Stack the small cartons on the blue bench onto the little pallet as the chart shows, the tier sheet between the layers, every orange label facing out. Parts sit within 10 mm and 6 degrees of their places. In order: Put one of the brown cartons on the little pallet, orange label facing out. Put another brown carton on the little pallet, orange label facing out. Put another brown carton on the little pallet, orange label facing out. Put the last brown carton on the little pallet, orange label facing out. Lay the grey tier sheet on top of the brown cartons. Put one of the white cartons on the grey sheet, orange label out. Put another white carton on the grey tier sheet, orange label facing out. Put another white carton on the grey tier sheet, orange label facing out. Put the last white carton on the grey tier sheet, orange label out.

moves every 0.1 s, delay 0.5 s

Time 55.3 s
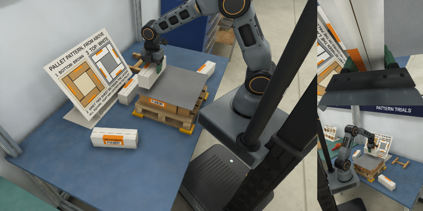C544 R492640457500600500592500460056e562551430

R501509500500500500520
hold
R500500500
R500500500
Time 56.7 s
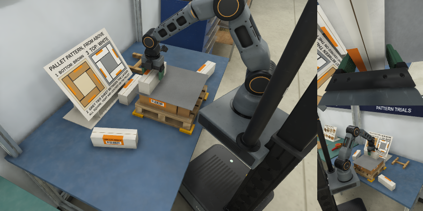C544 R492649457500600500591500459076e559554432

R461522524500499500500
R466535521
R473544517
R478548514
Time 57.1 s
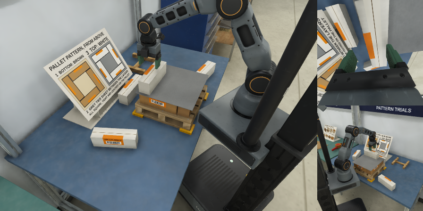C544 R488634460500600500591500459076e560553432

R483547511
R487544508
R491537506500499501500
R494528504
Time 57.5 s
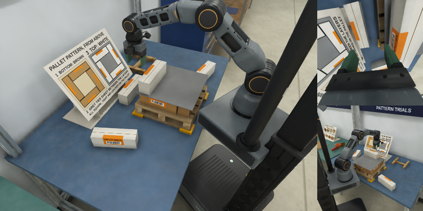C544 R469640470501600500592500460067e545569439

R497515502
hold
hold
R501512500
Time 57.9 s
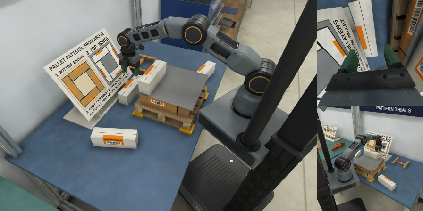C544 R461659475501600500592500460067e536585443

R501524500
R501528500
R500526500
R500522500
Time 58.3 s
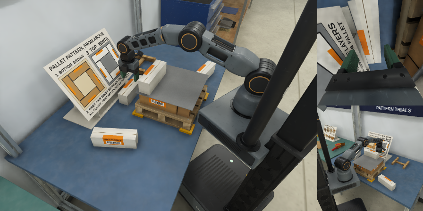C544 R459667476500600500592500461067e534590445

R500517500
R500509500
R500503500
hold
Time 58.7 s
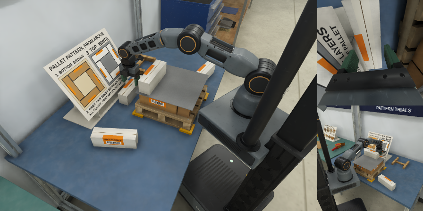C544 R460675476500600500592500461067e533594445

R500500500500501500480
hold
hold
hold
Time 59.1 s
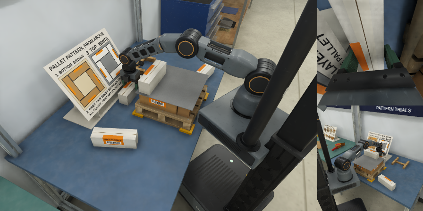C544 R460682476500600500592500461067e531599446

hold
hold
hold
hold
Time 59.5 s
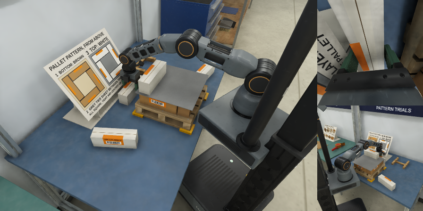C544 R460683476500600500592500460066e531599446

R501485500
R501469500500499500500
R500455499500496500500
R500449499500493500500
R501446498500488500500
R502446496500483500500
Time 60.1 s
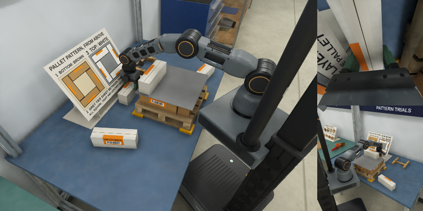C544 R460683476500600500592500460057e531599446

R502447494500481500500
R503447493500480499500
R505448491500479499500
R506449488499479500500
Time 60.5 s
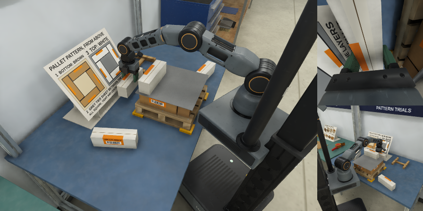C544 R460668476500600500593500464057e534589444

R509450483499479500500
R512452479500479500500
R517458474500479500500
R521465470500479500500
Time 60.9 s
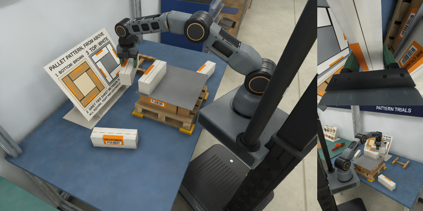C544 R461642474500600500600500493057e539578441

R527474465500479500500
R532483462500479499500
R535493462500479499500
R537502463499479500500
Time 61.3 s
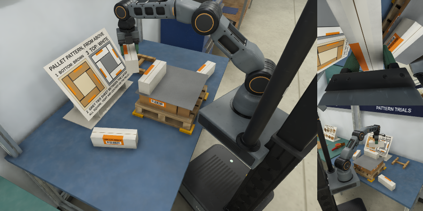C544 R465620467500600500597500525057e545568437

R539509465499479500500
R540513467500479499500
R540517471500480499500
R540520474500481500500
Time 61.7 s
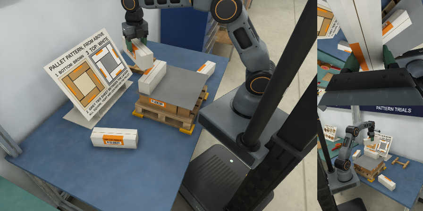C544 R475609454499600500586500551057e558553428

R538521479499485500500
R534520483499490499500
R527517489500495499500
R520513493500498500500
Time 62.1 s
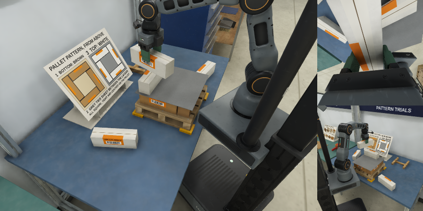C544 R494612437500600500561500579057e575544420

R511507497
hold
hold
hold
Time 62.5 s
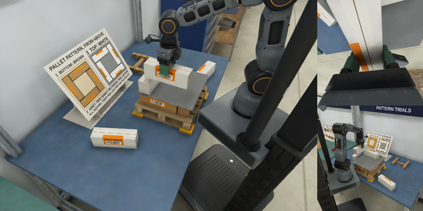C544 R510621428500600500542500591057e589540417

R500509499
R500519499
R499524500
R499525502
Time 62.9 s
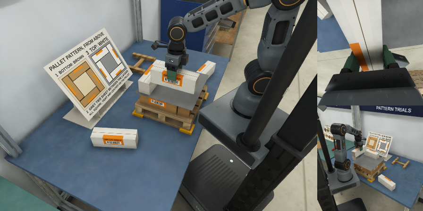C544 R516625426500600500540500592057e593540416

R500524502
R500521502
R500518502
R499515502
